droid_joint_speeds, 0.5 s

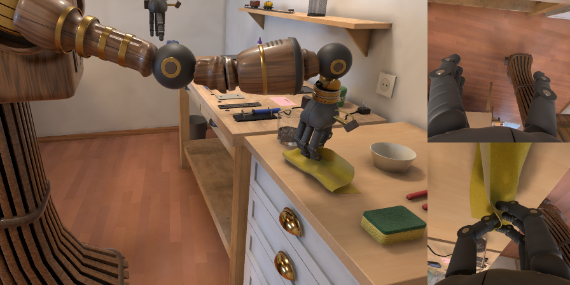R joints 64 20 33 -163 99 -37, 720 -425 953, 2 15 -99, -93 -36 -7, 1, tips 0 -5 141, 23 4 142, 0 13 144, -23 -2 139. L joints -10 141 121 -47 57 -68, 435 370 1152, 0 0 -100, 0 -100 0, 126, tips 0 76 145, 23 -74 147, 0 -74 147, -23 -74 147. Torso joints 770. Camera 280 -1101 1315, 24 88 -41, 97 -25 1

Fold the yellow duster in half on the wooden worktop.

[0.00, 0.00, 0.00, 0.00, 0.00, 0.00, 1.00, 0.000, 0.000, 0.000, 0.000, 0.000, 0.000, 0.000, 0.000, 0.000, 0.000, 0.000, 0.000, 0.00, 0.00, 0.00, 0.00, 0.00, 0.00, 0.00, 0.000, 0.000, 0.000, 0.000, 0.000, 0.000, 0.000, 0.000, 0.000, 0.000, 0.000, 0.000, 0.000]
